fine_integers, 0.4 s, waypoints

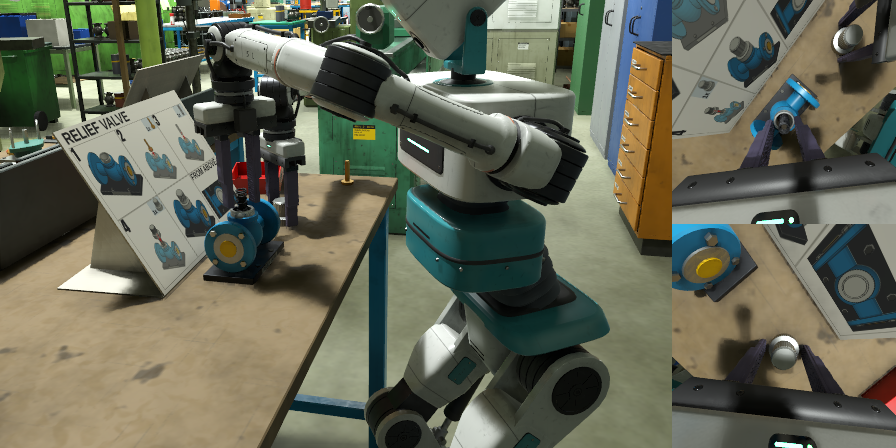R 354 -234 16, 0 0 -100, 31 -95 0, 66. L 454 -42 125, 0 0 -100, -93 -36 0, 38. Base. Camera 549 1021 463, -22 -91 -35, -97 25 -2
35381,-23432,1638,-31004,-4959,-11,6614,45436,-4219,12453,25889,-17774,18,3806,0,0,0

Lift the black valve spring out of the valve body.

35379,-23427,1638,-31006,-4961,-9,6614,45443,-4207,12442,25880,-17786,15,6,-6,-2,0
